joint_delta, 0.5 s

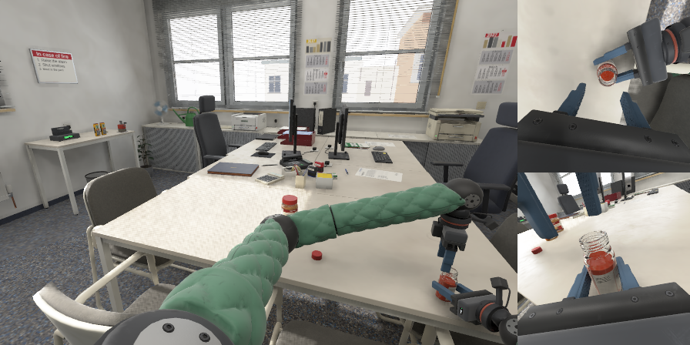R joints 53 -4 -61 66 -90 26 -48, 871 426 41, 26 95 -18, 97 -26 0, 42. L joints 64 51 -53 89 72 -105 158, 857 437 126, 0 1 -100, -79 -62 -1, 62. Torso joints 527. Camera 104 90 610, 40 86 -32, 91 -42 -1

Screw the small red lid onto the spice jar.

R498498502497503501494490 L446613532556537527455500 T502
